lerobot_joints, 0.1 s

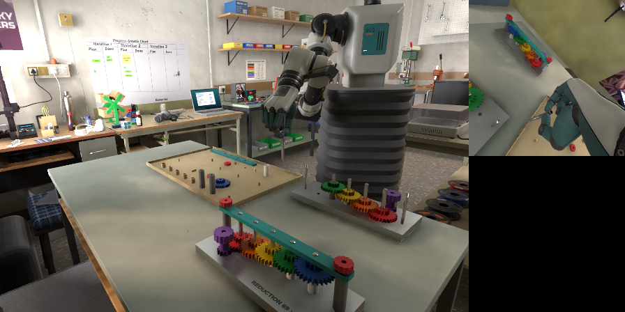R joints 25 10 99 -8 -89 24, 537 -342 981, 2 -4 -100, 88 -48 3, 0, tips 18 35 106, 19 54 108, 7 45 64, -10 42 57, -22 41 52. Torso joints 405. Base. Camera 1265 -348 1160, -94 -16 -30, -16 99 -3
{"j1.pos": 25.1, "j2.pos": 10.3, "j3.pos": 99.5, "j4.pos": -8.4, "j5.pos": -89.4, "j6.pos": 24.3, "grip.pos": 0, "thumb_x.pos": 17.6, "thumb_y.pos": 34.9, "thumb_z.pos": 106.0, "index_x.pos": 18.9, "index_y.pos": 53.5, "index_z.pos": 107.7, "middle_x.pos": 6.7, "middle_y.pos": 44.9, "middle_z.pos": 64.0, "ring_x.pos": -9.6, "ring_y.pos": 41.8, "ring_z.pos": 57.5, "little_x.pos": -21.5, "little_y.pos": 41.2, "little_z.pos": 52.4, "t1.pos": 404.7, "forward.pos": 0.0, "left.pos": 0.0, "turn_left.pos": 0.0}

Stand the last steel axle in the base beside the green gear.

{"j1.pos": 26.6, "j2.pos": 4.4, "j3.pos": 98.3, "j4.pos": -12.7, "j5.pos": -88.4, "j6.pos": 20.5, "grip.pos": 0, "thumb_x.pos": 18.3, "thumb_y.pos": 38.8, "thumb_z.pos": 105.0, "index_x.pos": 19.8, "index_y.pos": 49.1, "index_z.pos": 104.9, "middle_x.pos": 6.6, "middle_y.pos": 44.5, "middle_z.pos": 64.5, "ring_x.pos": -9.7, "ring_y.pos": 42.0, "ring_z.pos": 57.2, "little_x.pos": -21.2, "little_y.pos": 41.0, "little_z.pos": 52.9, "t1.pos": 404.7, "forward.pos": -0.1, "left.pos": -0.1, "turn_left.pos": 0.0}
